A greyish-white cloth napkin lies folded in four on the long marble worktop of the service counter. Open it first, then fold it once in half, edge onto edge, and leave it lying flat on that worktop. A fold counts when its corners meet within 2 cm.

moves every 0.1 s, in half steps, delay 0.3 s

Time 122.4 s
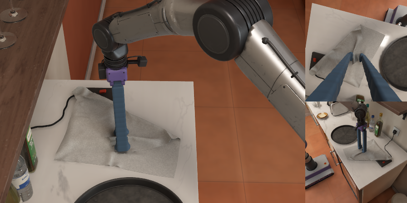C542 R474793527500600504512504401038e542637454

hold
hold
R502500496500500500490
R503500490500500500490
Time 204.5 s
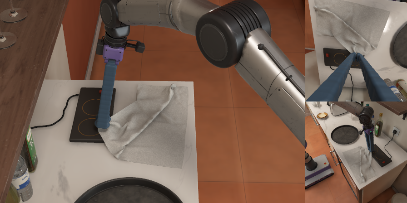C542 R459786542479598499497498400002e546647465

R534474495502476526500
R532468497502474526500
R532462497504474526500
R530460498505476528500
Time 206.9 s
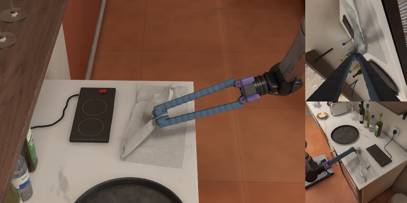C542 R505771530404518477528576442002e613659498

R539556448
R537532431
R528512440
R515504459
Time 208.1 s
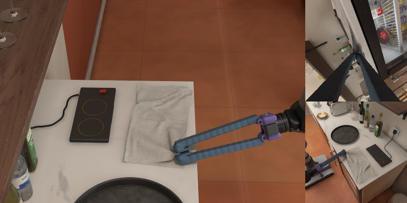C542 R520789510404516477526582449002e623670502

hold
R500498500
hold
hold
hold
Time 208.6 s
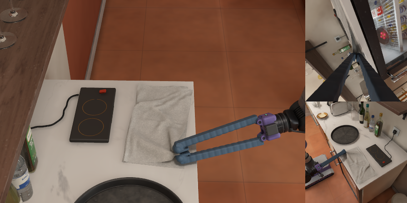C542 R520790510404516476526582449002e623670502

hold
hold
hold
hold
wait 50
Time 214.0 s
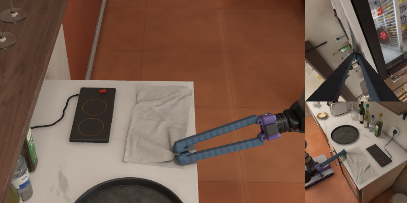C542 R520790510404516476526582449002e623670502

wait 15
R500488500501500502519
R500478500501500502540
R500476500500500500537
R504482499
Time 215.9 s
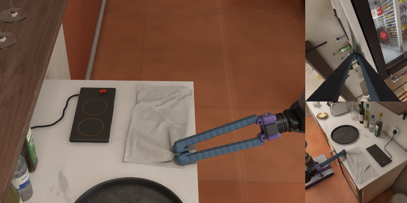C542 R520790510404516476526582449002e623670502

R520490503
R539486509500500500500
R558478512
R566470516500500497500
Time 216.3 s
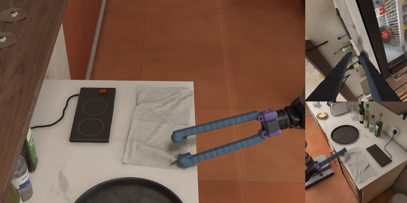C542 R520785510404516477526582449046e623666501

R548462515505498486500
R524456512510496476500
R507460513511496470500
R503464518509496469500
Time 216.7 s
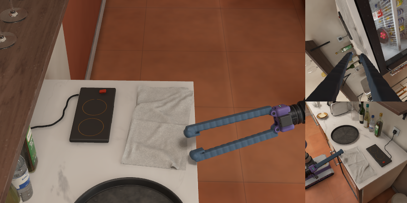C542 R531781513404516477526582449046e632662500

R498466524511494467500
R490468524511494467500
R484472529511496467500
R482476533509496469500
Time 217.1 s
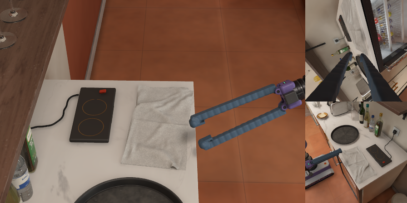C542 R535773517410537478543579455046e630638490

R479480530507496473500
R482488526508498480500
R491492514505500489500
R498494504
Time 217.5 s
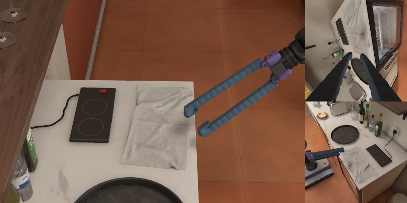C542 R532767523422559479562569463046e620621478

hold
hold
hold
hold
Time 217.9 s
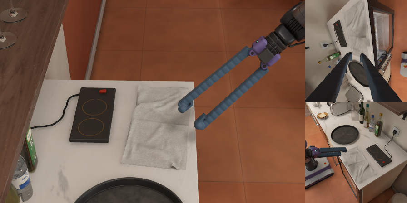C542 R529765527428567480569564466046e614616474

R496500488506498491497
R490504475509496481500
R483506466508496474500
R483512466511496470500
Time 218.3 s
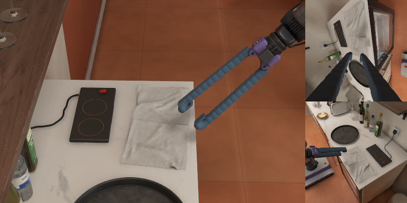C542 R529765527428567480569564466046e614616474

R484512464512496469500
R484512464512494469500
R484516467511494467500
R483518470511494467500
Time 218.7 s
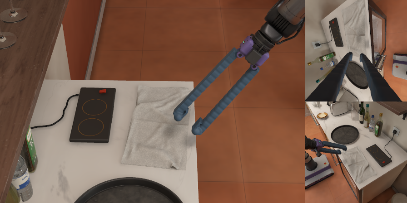C542 R526768520441579483580554472043e605607464

R482520468509494469500
R483522470511494470500
R483526473511494470500
R484526474509494469500
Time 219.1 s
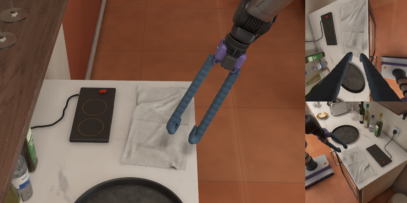C542 R522772513461592489591536480043e592599452

R486528481509494469500
R487532485509494471500
R491530487506496478500
R494530492503498488500
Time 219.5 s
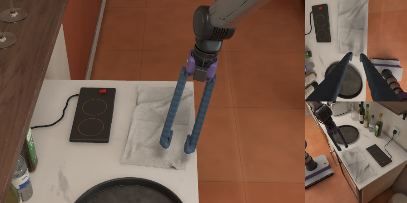C542 R518777506483598495598516486043e578599445

R499518496502500496500
hold
hold
hold
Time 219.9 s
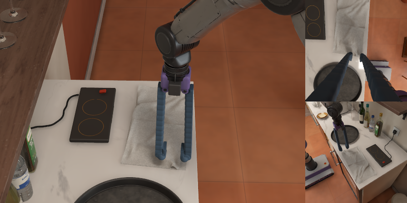C542 R515785504500600500599500490043e565605443

hold
hold
hold
R502496499
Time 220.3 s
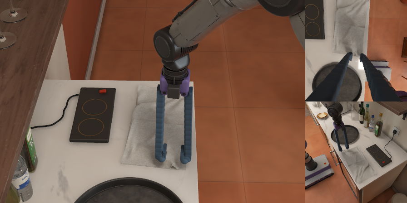C542 R515786503500600500599500489043e565605443

hold
hold
R503498500
hold
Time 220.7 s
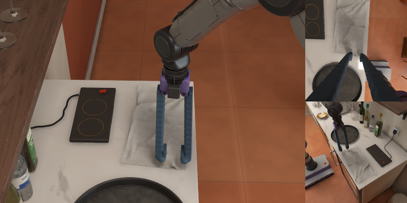C542 R515785503500600500599500489043e565605443

R500506500500506500500
R497524502500514500500
R495536504500520500497
R497534502500520500500
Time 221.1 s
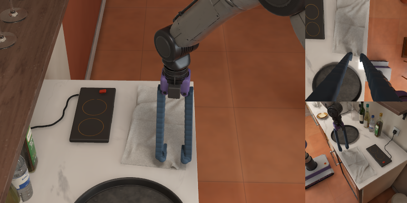C542 R516786503500600500599500489043e565605443

R500524500501514502500
R501514502
hold
R502500499500500500500
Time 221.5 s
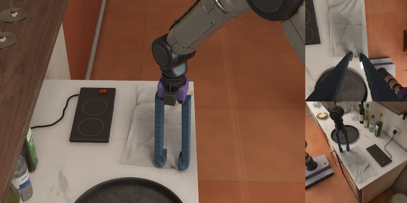C542 R515793504500600500597500475040e562609446

hold
hold
R501496502500500500488
hold
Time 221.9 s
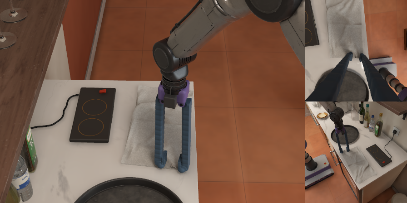C542 R515795504500600500597500474040e562610446

hold
hold
hold
hold
hold
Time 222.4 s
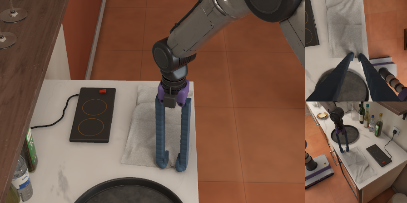C542 R515795504500600500597500474028e562610447

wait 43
R502498499500500500490
R502498499500500500490
R500498500500500500490
R500496500500500500496
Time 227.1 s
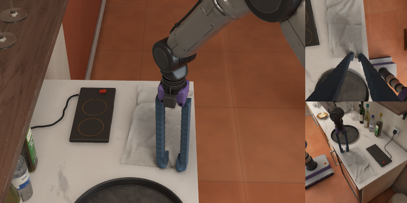C542 R515795504500600500597500474028e562610447

hold
hold
hold
hold
